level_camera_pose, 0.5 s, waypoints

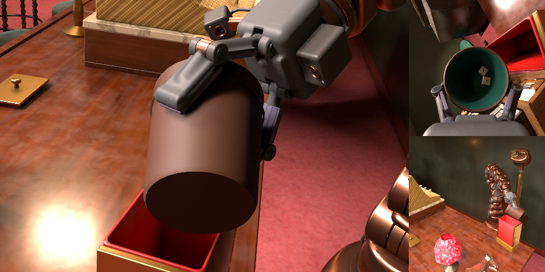R 17 177 320, -58 55 -60, 49 82 29, 82. Camera 470, 5 47 88, 99 -11 0
R504544330442555440549582529082

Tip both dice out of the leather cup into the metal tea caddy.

R501544318441529425549587495065
